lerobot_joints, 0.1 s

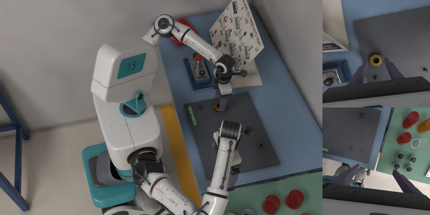R joints 137 66 -98 116 124 -112 56, 320 -300 173, 0 0 -100, 0 -100 0, 128. L joints 122 17 -117 86 -58 78 50, 481 70 42, 0 0 -100, -14 -99 0, 64. Torso joints 207. Base. Camera -43 -844 1425, 15 57 -81, 95 -32 -4
{"right_j1.pos": 136.8, "right_j2.pos": 65.7, "right_j3.pos": -97.7, "right_j4.pos": 115.8, "right_j5.pos": 123.9, "right_j6.pos": -112.3, "right_j7.pos": 55.6, "right_grip.pos": 100, "left_j1.pos": 121.7, "left_j2.pos": 16.6, "left_j3.pos": -116.8, "left_j4.pos": 85.8, "left_j5.pos": -57.7, "left_j6.pos": 77.8, "left_j7.pos": 50.1, "left_grip.pos": 50, "t1.pos": 206.6, "forward.pos": 0.0, "left.pos": 0.0, "turn_left.pos": 0.0}

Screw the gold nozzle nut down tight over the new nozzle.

{"right_j1.pos": 136.8, "right_j2.pos": 65.8, "right_j3.pos": -97.7, "right_j4.pos": 115.8, "right_j5.pos": 123.9, "right_j6.pos": -112.3, "right_j7.pos": 55.6, "right_grip.pos": 100, "left_j1.pos": 121.6, "left_j2.pos": 16.7, "left_j3.pos": -116.9, "left_j4.pos": 86.1, "left_j5.pos": -57.9, "left_j6.pos": 77.4, "left_j7.pos": 50.2, "left_grip.pos": 50, "t1.pos": 206.6, "forward.pos": -0.1, "left.pos": 0.0, "turn_left.pos": 0.0}
